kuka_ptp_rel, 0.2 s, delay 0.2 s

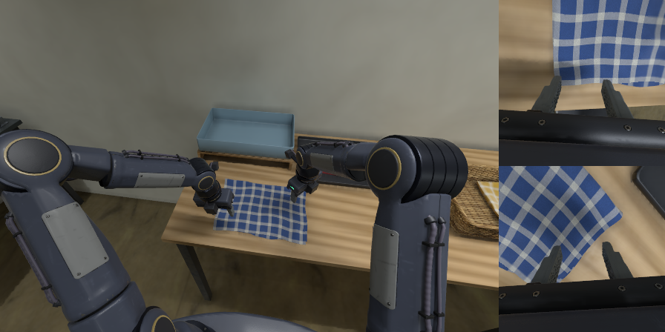R joints -22 50 -13 84 -18 44 -20, 567 -100 86, 15 -2 -99, 70 -71 12, 55. L joints 26 37 38 112 -55 42 44, 456 160 85, 15 -16 -98, -5 -99 15, 55. Torso joints 569. Base. Head 8 45. Camera 54 12 725, 70 10 -71, 14 -99 0

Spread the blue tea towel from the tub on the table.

R: PTP_REL {A1 -1.57, A2 4.37, A3 -1.15, A4 -5.51, A5 2.36, A6 2.77, A7 7.32}
L: PTP_REL {A1 -5.79, A2 2.52, A3 -2.59, A4 -1.02, A5 -2.47, A6 1.10, A7 6.01}
